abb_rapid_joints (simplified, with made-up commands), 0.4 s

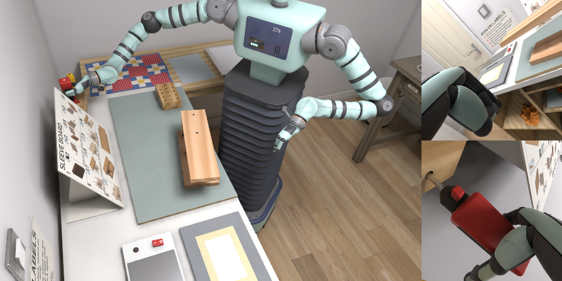R joints 34 71 -63 60 -51 -41 84, 559 -662 1043, 52 -85 -5, 85 52 6, 78, tips 12 -6 104, 18 84 105, 3 85 105. L joints -5 55 -37 140 7 -68 86, 332 202 977, 34 -13 -93, -93 7 -35, 0, tips 18 -37 68, 14 -41 105, 5 -37 62. Torso joints 375. Base. Camera 1216 393 1867, -63 -33 -70, -51 86 5
T_ROB_R: MoveAbsJ [34.5,71.1,-63.2,60.2,-51.0,-41.3,84.2], v10, fine, tool0;
T_ROB_R: g_MoveTo 78.5;
T_ROB_R: Set_thumb [12.3,-6.4,104.2];
T_ROB_R: Set_index [17.9,84.4,105.4];
T_ROB_R: Set_middle [3.4,84.8,105.0];
T_ROB_L: MoveAbsJ [-4.6,55.0,-37.4,140.4,7.3,-68.2,85.7], v10, fine, tool0;
T_ROB_L: g_MoveTo 0.0;
T_ROB_L: Set_thumb [17.8,-36.9,67.8];
T_ROB_L: Set_index [14.3,-40.7,104.8];
T_ROB_L: Set_middle [5.2,-36.9,62.2];
Set_torso [375.3];
Set_base [0.0,0.0,0.0];

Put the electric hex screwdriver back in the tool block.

T_ROB_R: MoveAbsJ [31.2,73.9,-61.2,70.1,-43.0,-46.1,77.1], v100, fine, tool0;
T_ROB_R: Set_thumb [12.4,-6.3,104.2];
T_ROB_R: Set_index [17.9,84.5,105.4];
T_ROB_R: Set_middle [3.3,84.4,104.7];
T_ROB_L: Set_thumb [17.7,-37.0,67.8];
T_ROB_L: Set_index [14.2,-40.6,105.0];
T_ROB_L: Set_middle [5.2,-36.9,62.1];
Set_base [0.2,0.1,0.0];
